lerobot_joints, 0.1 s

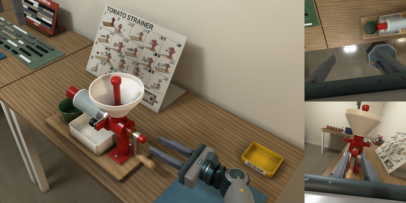R joints 58 50 -76 88 -18 56 -105, 592 -117 168, -7 99 -8, 99 7 7, 38. L joints -19 129 28 94 127 -91 21, 516 471 442, 0 0 -100, 0 -100 0, 128. Torso joints 703. Base. Camera 93 -508 888, 58 49 -65, 65 -76 2
{"right_j1.pos": 58.0, "right_j2.pos": 50.2, "right_j3.pos": -75.6, "right_j4.pos": 88.2, "right_j5.pos": -17.9, "right_j6.pos": 56.3, "right_j7.pos": -104.6, "right_grip.pos": 30, "left_j1.pos": -18.7, "left_j2.pos": 128.7, "left_j3.pos": 28.2, "left_j4.pos": 94.0, "left_j5.pos": 126.7, "left_j6.pos": -91.3, "left_j7.pos": 20.5, "left_grip.pos": 100, "t1.pos": 702.9, "forward.pos": 0.0, "left.pos": 0.0, "turn_left.pos": 0.0}

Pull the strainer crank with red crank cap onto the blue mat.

{"right_j1.pos": 52.5, "right_j2.pos": 49.6, "right_j3.pos": -73.4, "right_j4.pos": 91.1, "right_j5.pos": -13.8, "right_j6.pos": 50.1, "right_j7.pos": -105.8, "right_grip.pos": 30, "left_j1.pos": -18.7, "left_j2.pos": 128.8, "left_j3.pos": 28.2, "left_j4.pos": 94.0, "left_j5.pos": 126.6, "left_j6.pos": -91.3, "left_j7.pos": 20.5, "left_grip.pos": 100, "t1.pos": 703.1, "forward.pos": 0.0, "left.pos": 0.0, "turn_left.pos": 0.0}
